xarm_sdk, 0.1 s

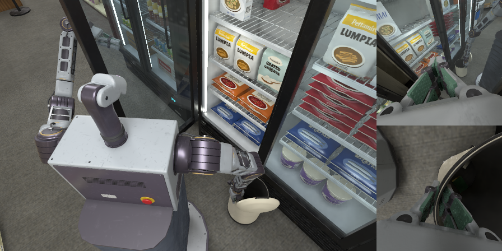R 275 -452 319, 0 1 -100, 35 -94 -1, 11. L 652 230 1235, -3 -93 -37, -100 3 0, 0. Camera -332 -284 1805, 63 12 -76, 12 -99 -5
right.set_servo_cartesian([274.9, -451.6, 319.5, -179.5, 0.1, 20.7])
right.set_gripper_position(87)
left.set_servo_cartesian([652.3, 229.9, 1234.7, 179.3, -68.3, -91.0])
left.set_gripper_position(0)

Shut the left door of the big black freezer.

right.set_servo_cartesian([272.8, -454.8, 321.3, -179.5, 0.2, 19.0])
right.set_gripper_position(0)
left.set_servo_cartesian([651.9, 230.1, 1234.7, 179.4, -68.3, -91.0])
